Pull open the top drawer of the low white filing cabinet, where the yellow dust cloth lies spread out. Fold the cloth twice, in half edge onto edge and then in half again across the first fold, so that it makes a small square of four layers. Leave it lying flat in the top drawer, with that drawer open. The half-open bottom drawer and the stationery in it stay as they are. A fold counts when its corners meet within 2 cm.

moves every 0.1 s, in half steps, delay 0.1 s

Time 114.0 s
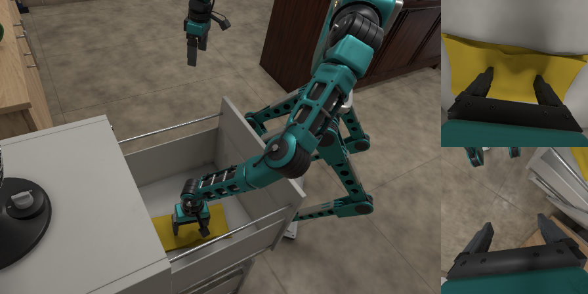C548 R497648480500600500471500404094e544581535 L500738369499600500403499474087e551630361

hold
L504508500499500497507
hold
hold
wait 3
L506506502500502500495
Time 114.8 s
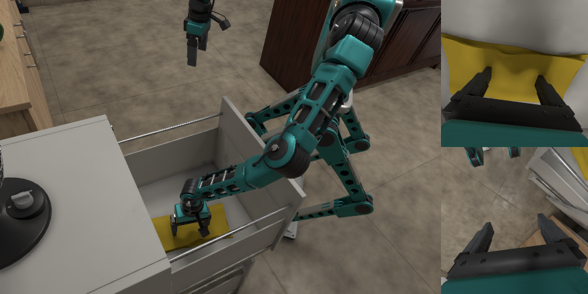C548 R497648480500600500471500404094e544581535 L500738369500600500403500474093e551630361

L506508502
hold
hold
L502508501500500500495
hold
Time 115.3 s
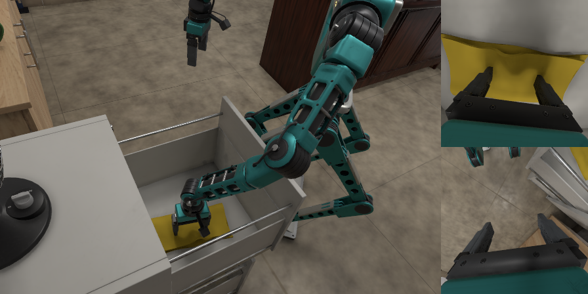C548 R497648480500600500471500404094e544581535 L500738369500600500403500474084e551630361

hold
hold
L502508501500500500494
hold
hold
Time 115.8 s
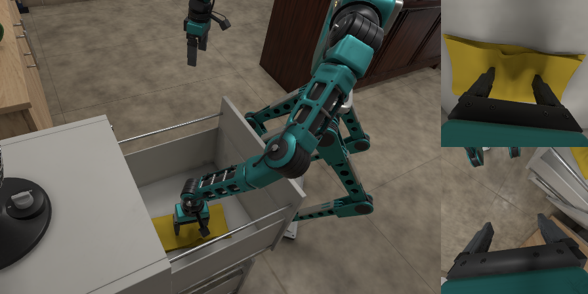C548 R497648480500600500471500404094e544581535 L500738369500600500403500474078e551630361

hold
L502508501500500500495
hold
hold
hold
L502508501500500500495
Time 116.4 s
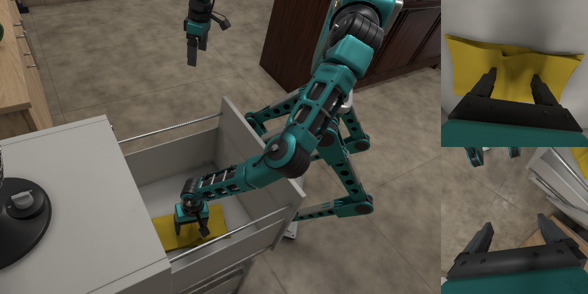C548 R497648480500600500471500404094e544581535 L500738369500600500403500474074e551630361

hold
hold
hold
L502508501500500500494
hold
hold
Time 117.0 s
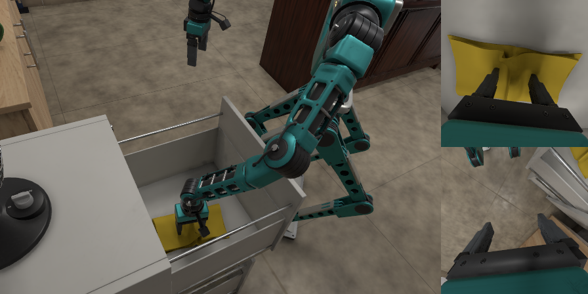C548 R497648480500600500471500404094e544581535 L500738369500600500403500474063e551630361

hold
L502508501502500501495
hold
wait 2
L504508500500500500494
hold
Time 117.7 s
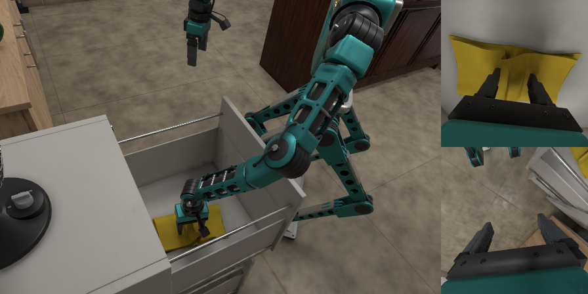C548 R497648480500600500471500404094e544581535 L500738369499600501403500474054e551630361

hold
hold
L503508499498500499495
hold
hold
hold
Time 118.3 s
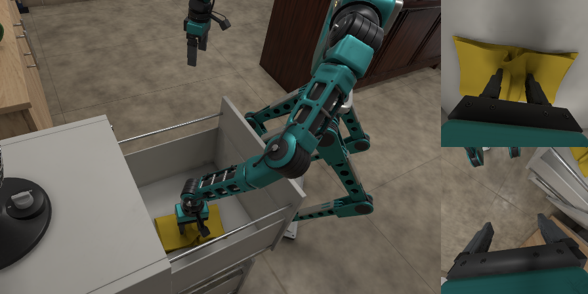C548 R497648480500600500471500404094e544581535 L500738369500600500403500474048e551630361

L502508501500502500495
hold
hold
hold
L502508501500500500494
hold
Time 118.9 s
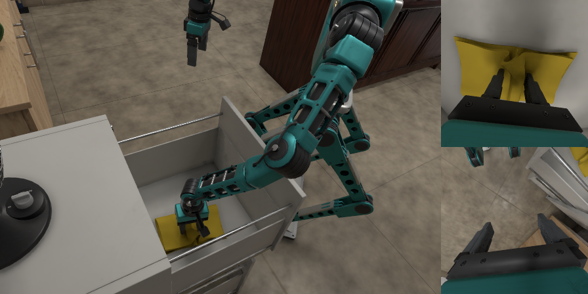C548 R497648480500600500471500404094e544581535 L500738369499600500403499474039e551630361

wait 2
L504508502500500500494
hold
L504508500
hold
L504508500501500498494
